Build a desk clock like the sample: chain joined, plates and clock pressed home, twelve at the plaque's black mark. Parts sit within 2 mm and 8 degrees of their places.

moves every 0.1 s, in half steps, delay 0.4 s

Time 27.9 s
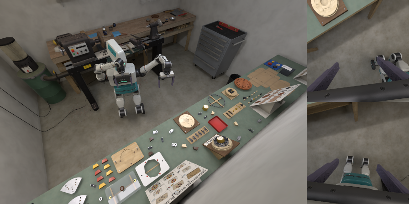C552 R427730483500600500402500482128e366699509 L531745493500600500402500481128e518708560

hold
R500496500 L500496500
R500486500e500486500 L500486500e500486500
R500472500e498470500 L500472500e500472500
R500460500e500460500 L500460500e500460500
R500452500e504460501 L500452500e498456498
R500450500e507456507 L500450500e495456497
R500456500e505458505 L500456500e498458498
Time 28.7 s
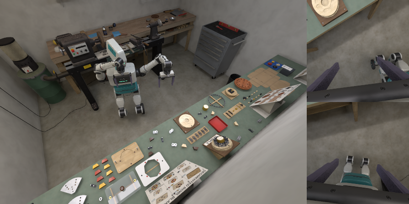C552 R427728483500600500402500482128e367698509 L531743493499600500402500481128e518707560

R500460500e500460502 L500460500e500460500
R500462500e500460500 L500462500e500460500
R500460500e500460502 L500462500e500460500
R500460500e500460500 L500460500e500460500
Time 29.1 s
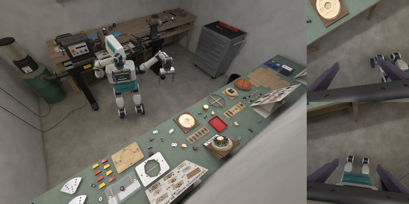C552 R427716483500600500402500482128e368686510 L531731493499600500402500481128e518695560

R500458500e500458502 L500458500e500460500
R500460500e500458500 L500460500e500460500
R500460500e500460500 L500460500e500460500
R500462500e498460498 L500462500e500460500
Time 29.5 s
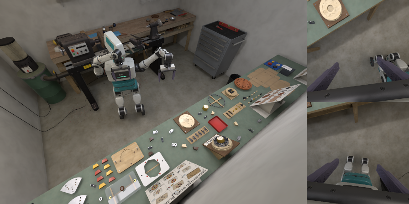C552 R427709483500600500402500482128e368680510 L531723493499600500402500481128e518688560

R500464500e495464491 L500466500e502462502
R500474500e488464490 L500474500e507466505
Re491478495
L500498500
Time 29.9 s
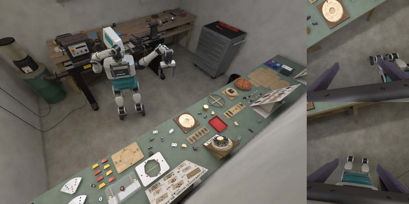C552 R427700483500600500402500482128e368671510 L531714493499600500402500481128e518679560

hold
hold
R500498500
hold
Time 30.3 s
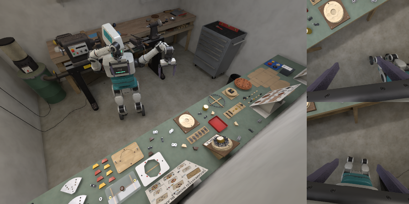C552 R427696483500600500402500482128e366664509 L531710493499600500402500481128e519673560

B500500502
B501500507
B503500514
B504500520
B505500525
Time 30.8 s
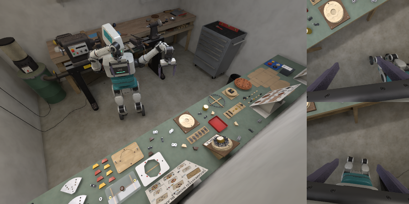C552 R427695483500600500402500482128e367664509 L531710493499600500402500481128e518673561

L500500502 B506500531
B507500537
B508500543
R502500502 B510501548
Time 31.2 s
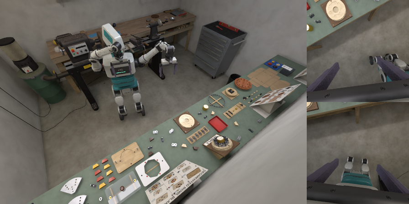C552 R431695483500600500402500478128e369664506 L534710497500600500403500477128e519673564

L502500502 B511501552
B511501557
B512500562
B513500566
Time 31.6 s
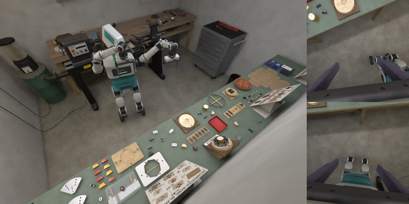C552 R443695484500600500406500465128e381664498 L543710512499600500407500464128e520673578

B513501569
R502500500 B514502572
B515501575
B515501578
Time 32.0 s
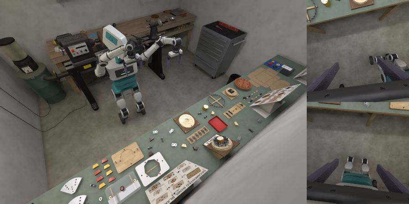C552 R460695488500600500414500449128e396664490 L554710533499600500414499448128e519673595

B515501580
B516501582
L500500502 B516501583
B516501584
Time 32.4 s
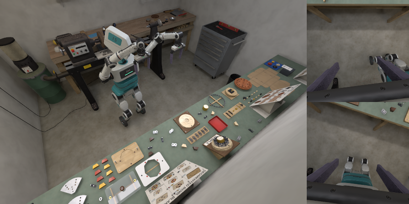C552 R479695498500600500428500431128e417664485 L561710562499600500428499430128e512673615

B516501584
B517502584
B517502584
B516501583
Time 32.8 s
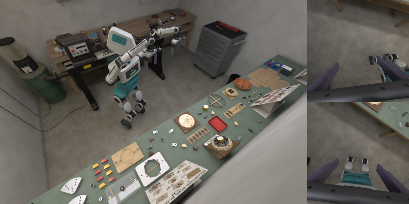C552 R496695510500600500444500417128e435664485 L561710591499600500445499416128e504673630

B515501582
B515501580
B515501577
B515501574
